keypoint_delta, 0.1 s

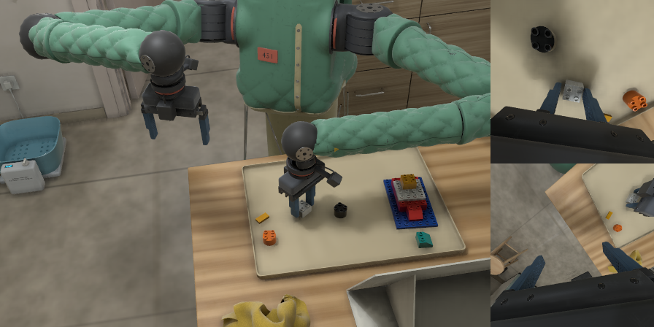R -207 804 958, 0 100 0, 97 0 -25, 110. L 57 1044 950, 0 100 0, -74 0 -68, 41. Camera 1067, -5 68 73, 100 8 0

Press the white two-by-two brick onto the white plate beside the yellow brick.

R500500500 L500500500511500510490500490
